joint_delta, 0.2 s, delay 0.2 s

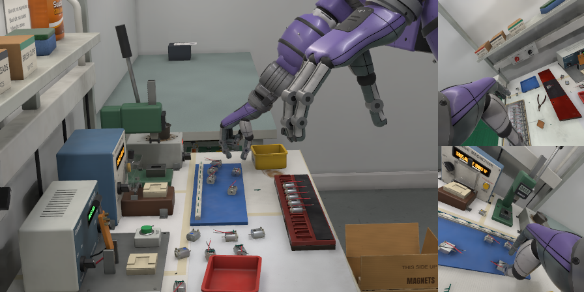R joints 40 107 -60 102 36 -21 92, 355 -591 67, 0 0 -100, 80 -60 0, 12, tips 15 28 125, 15 66 125, 6 43 74, -10 41 66. L joints 94 42 -21 108 53 -115 31, 534 263 370, 0 0 -100, -100 0 0, 96, tips 15 12 123, 21 -106 124, 4 -106 125, -13 -107 122. Torso joints 405. Base. Camera 903 948 570, -30 -91 -28, -95 32 -3

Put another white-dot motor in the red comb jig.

R504473488471475516498499t500500500i500499501m500500500r500500500 B500500500
